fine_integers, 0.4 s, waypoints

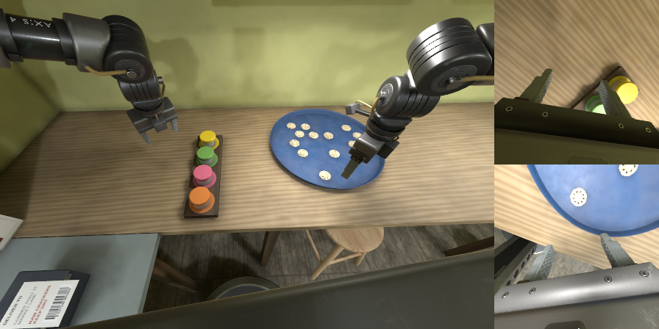R 395 -353 137, 0 0 -100, 54 -84 0, 78. L 607 190 137, 28 15 -95, 48 -88 1, 78. Base. Head -9 52. Camera 125 -12 543, 61 -9 -78, -15 -99 0
39481,-35341,13701,-30099,-8853,7,7766,60730,19042,13743,-29343,-7581,-4800,7806,0,0,0,-1512,9000

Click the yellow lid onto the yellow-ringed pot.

39481,-35318,13707,-30113,-8857,6,7766,57255,27566,13645,-29326,-7592,-4713,7806,-4,0,2,-1509,8995
